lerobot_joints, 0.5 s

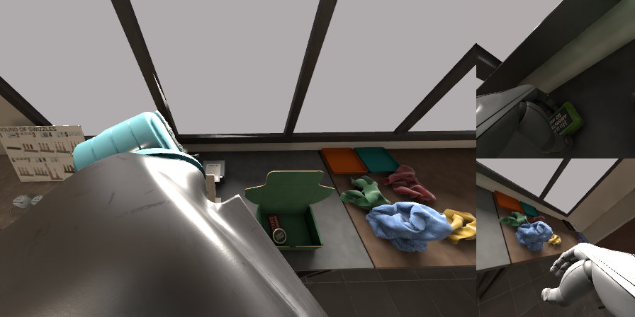R joints 21 55 -40 126 21 -73 56, 422 -256 1113, 9 0 -100, 100 -1 9, 32, tips 15 23 124, 21 70 125, 4 70 125. L joints 10 67 -89 44 -2 -12 164, 133 740 866, 0 -1 -100, -25 -97 1, 48, tips 15 -13 125, 21 -76 125, 4 -77 125. Torso joints 543. Base. Head 57 49. Camera 59 66 1598, 36 55 -75, 84 -54 0
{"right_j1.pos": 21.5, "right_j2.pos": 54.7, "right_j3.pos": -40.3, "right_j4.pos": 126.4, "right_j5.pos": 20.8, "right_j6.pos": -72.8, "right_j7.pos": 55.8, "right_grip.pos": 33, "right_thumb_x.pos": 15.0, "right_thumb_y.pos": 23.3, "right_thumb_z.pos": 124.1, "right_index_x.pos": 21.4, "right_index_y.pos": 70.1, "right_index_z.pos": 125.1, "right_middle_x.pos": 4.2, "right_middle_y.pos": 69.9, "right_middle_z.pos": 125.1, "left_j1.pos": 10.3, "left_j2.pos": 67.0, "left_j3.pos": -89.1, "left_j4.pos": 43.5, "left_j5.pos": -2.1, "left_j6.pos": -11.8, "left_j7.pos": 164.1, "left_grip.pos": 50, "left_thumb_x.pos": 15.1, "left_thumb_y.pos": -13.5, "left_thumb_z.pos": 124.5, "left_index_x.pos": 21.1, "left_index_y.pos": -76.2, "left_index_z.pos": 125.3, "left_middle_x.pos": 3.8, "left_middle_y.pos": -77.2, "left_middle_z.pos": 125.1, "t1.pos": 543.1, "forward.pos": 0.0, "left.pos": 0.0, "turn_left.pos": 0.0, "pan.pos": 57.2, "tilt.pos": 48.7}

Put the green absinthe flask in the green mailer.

{"right_j1.pos": 21.5, "right_j2.pos": 54.7, "right_j3.pos": -40.3, "right_j4.pos": 126.4, "right_j5.pos": 20.8, "right_j6.pos": -72.8, "right_j7.pos": 55.8, "right_grip.pos": 33, "right_thumb_x.pos": 14.9, "right_thumb_y.pos": 22.9, "right_thumb_z.pos": 124.9, "right_index_x.pos": 21.1, "right_index_y.pos": 69.3, "right_index_z.pos": 125.1, "right_middle_x.pos": 4.0, "right_middle_y.pos": 69.7, "right_middle_z.pos": 125.5, "left_j1.pos": 11.9, "left_j2.pos": 85.6, "left_j3.pos": -88.3, "left_j4.pos": 72.3, "left_j5.pos": 0.2, "left_j6.pos": -21.9, "left_j7.pos": 158.6, "left_grip.pos": 34, "left_thumb_x.pos": 16.2, "left_thumb_y.pos": -27.9, "left_thumb_z.pos": 122.4, "left_index_x.pos": 21.2, "left_index_y.pos": -65.2, "left_index_z.pos": 123.4, "left_middle_x.pos": 3.8, "left_middle_y.pos": -71.2, "left_middle_z.pos": 124.1, "t1.pos": 543.2, "forward.pos": 0.0, "left.pos": 0.0, "turn_left.pos": 0.0, "pan.pos": 57.2, "tilt.pos": 48.7}
